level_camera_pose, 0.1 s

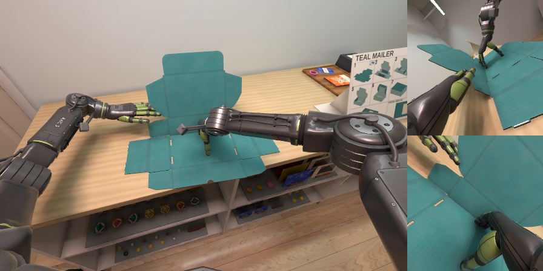R 4 513 463, 0 100 2, -22 -2 97, 90, tips 15 -6 124, 21 100 126, 4 99 125, -12 100 122, -27 98 105. L -245 494 521, 41 91 11, -88 42 -23, 30, tips 55 -103 75, 26 -144 96, 5 -153 102, -18 -145 97, -40 -123 85. Base. Head 12 46. Camera 1379, 0 72 70, 100 0 0
R501628366500600502478498597090t500500500i500500500m500500500r500500500l500500500 L439624380541591511412542477030t500500500i500500500m500500500r500500500l500500500 B500500500 E500500

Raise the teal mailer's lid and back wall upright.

R501630365500600500478500598089t500501501i500499500m499503501l499501500 L436624380541591511412542477030i500501501m500501501r500499500
